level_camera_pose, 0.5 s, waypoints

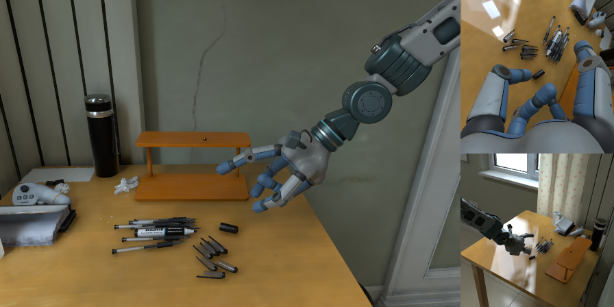R 68 325 548, -66 75 -2, -1 2 100, 34, tips 0 -27 157, 93 0 158, 0 27 158, 24 0 116. Camera 422, 1 39 92, 100 -3 0
R517581387434575498499502600034t500500500i500500500m500500500r500500500

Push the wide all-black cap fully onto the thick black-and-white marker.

R511592390443580519532500595034r500500487
